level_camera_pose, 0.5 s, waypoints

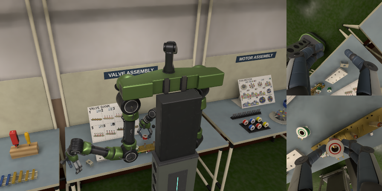R 8 1175 1482, 0 100 -1, 99 0 -14, 35, tips 0 -26 145, 12 26 147, -12 27 147. L -445 1129 1097, 0 100 0, -79 0 61, 54, tips 0 36 145, 12 -36 146, -12 -35 147. Base. Camera 2111, 0 48 88, 100 0 0
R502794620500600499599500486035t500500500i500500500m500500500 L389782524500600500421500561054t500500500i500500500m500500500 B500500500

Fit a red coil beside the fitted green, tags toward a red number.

R501795610499600497599500489021t500517495i500486496m500485496 L389782524500600500421500561055i500499500
